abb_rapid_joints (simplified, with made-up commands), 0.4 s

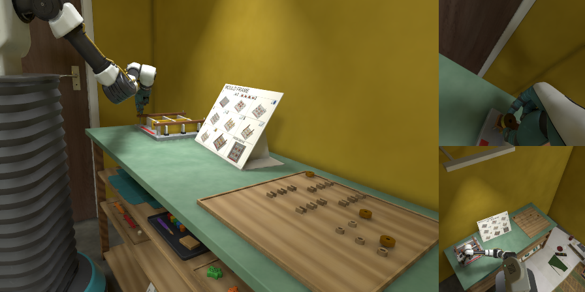R joints 15 32 93 47 -72 -22, 508 -364 877, -1 1 -100, 92 40 0, 10, tips 12 30 124, 17 65 125, 7 44 69, -10 40 61, -21 40 55. Torso joints 395. Base. Camera -1021 -608 1126, 96 -11 -27, -11 -99 5
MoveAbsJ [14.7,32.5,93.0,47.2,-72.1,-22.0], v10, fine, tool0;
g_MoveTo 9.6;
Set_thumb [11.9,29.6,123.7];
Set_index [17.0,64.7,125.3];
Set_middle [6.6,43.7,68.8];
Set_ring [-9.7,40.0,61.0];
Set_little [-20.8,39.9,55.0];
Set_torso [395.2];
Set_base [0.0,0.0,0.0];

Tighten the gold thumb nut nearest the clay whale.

MoveAbsJ [13.3,16.7,96.4,-0.3,-75.9,28.8], v500, fine, tool0;
g_MoveTo 0.0;
Set_thumb [20.4,57.9,112.5];
Set_index [20.1,35.0,112.3];
Set_middle [6.6,43.8,64.5];
Set_ring [-9.7,40.5,57.6];
Set_little [-21.1,40.6,52.1];
